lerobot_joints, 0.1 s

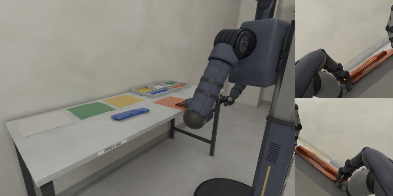R joints 47 52 -116 100 -90 -62 146, 450 -139 817, 68 46 -57, 47 32 82, 0, tips 14 38 124, 24 50 125, 7 49 125, -10 40 62, -21 39 56. L joints 5 29 -70 102 -87 -54 108, 426 22 818, 79 -22 -58, -55 16 -82, 0, tips 16 -36 124, 24 -49 125, 6 -46 125, -10 -41 61, -21 -40 55. Torso joints 731. Base. Camera -277 908 1211, 76 -58 -29, -61 -80 0
{"right_j1.pos": 47.2, "right_j2.pos": 51.8, "right_j3.pos": -115.9, "right_j4.pos": 100.1, "right_j5.pos": -89.9, "right_j6.pos": -61.8, "right_j7.pos": 146.4, "right_grip.pos": 0, "right_thumb_x.pos": 14.4, "right_thumb_y.pos": 38.2, "right_thumb_z.pos": 124.1, "right_index_x.pos": 23.5, "right_index_y.pos": 50.3, "right_index_z.pos": 125.3, "right_middle_x.pos": 7.1, "right_middle_y.pos": 49.3, "right_middle_z.pos": 125.3, "right_ring_x.pos": -9.8, "right_ring_y.pos": 40.5, "right_ring_z.pos": 61.7, "right_little_x.pos": -20.7, "right_little_y.pos": 39.2, "right_little_z.pos": 56.1, "left_j1.pos": 5.4, "left_j2.pos": 29.3, "left_j3.pos": -69.9, "left_j4.pos": 102.2, "left_j5.pos": -87.0, "left_j6.pos": -54.2, "left_j7.pos": 108.1, "left_grip.pos": 0, "left_thumb_x.pos": 16.0, "left_thumb_y.pos": -36.3, "left_thumb_z.pos": 124.2, "left_index_x.pos": 23.7, "left_index_y.pos": -48.6, "left_index_z.pos": 125.2, "left_middle_x.pos": 5.7, "left_middle_y.pos": -46.0, "left_middle_z.pos": 124.9, "left_ring_x.pos": -10.0, "left_ring_y.pos": -41.1, "left_ring_z.pos": 60.5, "left_little_x.pos": -21.3, "left_little_y.pos": -40.3, "left_little_z.pos": 55.1, "t1.pos": 730.5, "forward.pos": 0.0, "left.pos": 0.0, "turn_left.pos": 0.0}

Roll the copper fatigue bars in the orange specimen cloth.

{"right_j1.pos": 47.1, "right_j2.pos": 51.8, "right_j3.pos": -116.0, "right_j4.pos": 99.9, "right_j5.pos": -90.1, "right_j6.pos": -61.9, "right_j7.pos": 146.6, "right_grip.pos": 0, "right_thumb_x.pos": 15.9, "right_thumb_y.pos": 49.4, "right_thumb_z.pos": 120.5, "right_index_x.pos": 22.3, "right_index_y.pos": 45.8, "right_index_z.pos": 123.6, "right_middle_x.pos": 6.1, "right_middle_y.pos": 43.9, "right_middle_z.pos": 122.3, "right_ring_x.pos": -9.9, "right_ring_y.pos": 40.5, "right_ring_z.pos": 59.9, "right_little_x.pos": -20.4, "right_little_y.pos": 39.7, "right_little_z.pos": 54.8, "left_j1.pos": 5.4, "left_j2.pos": 29.4, "left_j3.pos": -70.0, "left_j4.pos": 101.8, "left_j5.pos": -87.3, "left_j6.pos": -54.3, "left_j7.pos": 108.6, "left_grip.pos": 0, "left_thumb_x.pos": 15.4, "left_thumb_y.pos": -42.7, "left_thumb_z.pos": 122.5, "left_index_x.pos": 23.0, "left_index_y.pos": -46.2, "left_index_z.pos": 124.4, "left_middle_x.pos": 5.4, "left_middle_y.pos": -43.8, "left_middle_z.pos": 123.4, "left_ring_x.pos": -10.1, "left_ring_y.pos": -41.6, "left_ring_z.pos": 60.4, "left_little_x.pos": -20.9, "left_little_y.pos": -40.4, "left_little_z.pos": 55.1, "t1.pos": 730.5, "forward.pos": 0.0, "left.pos": 0.0, "turn_left.pos": 0.0}
